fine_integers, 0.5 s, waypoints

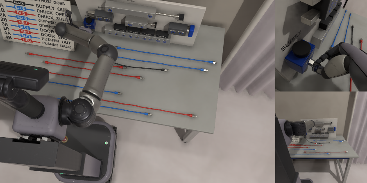R 578 -66 892, 53 8 -84, -12 -98 -17, 0, tips 13 31 104, 13 50 105, 6 38 53, -9 36 46. Base. Camera -178 -425 2281, 30 4 -95, 9 -100 -2
57781,-6585,89234,-28829,2542,-8216,37,1266,3078,10381,1315,4964,10529,559,3786,5270,-912,3639,4640,0,0,0

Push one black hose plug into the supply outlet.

57681,-6593,89117,-28804,2571,-8283,0,2076,6089,8772,2023,1822,8715,557,3792,5268,-915,3642,4633,19,-3,0
